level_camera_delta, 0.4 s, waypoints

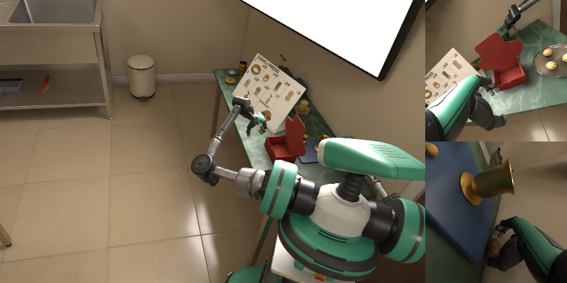R 837 1136 1211, 54 80 27, -23 -17 96, 50, tips 15 14 124, 24 79 125, 6 79 125, -10 40 66, -21 39 60. L 300 988 1130, 0 100 0, -89 0 -46, 54, tips 15 -13 124, 24 -81 125, 6 -82 125, -10 -40 66, -22 -39 59. Base. Camera 1920, 7 68 73, 100 -10 0

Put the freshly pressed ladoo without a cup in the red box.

R501502501500500500494t500504500i500496500m500496500r500500500l500501500 L500500500500500500501t500500500i500500500m500500500r499500500l500500500 B500500500
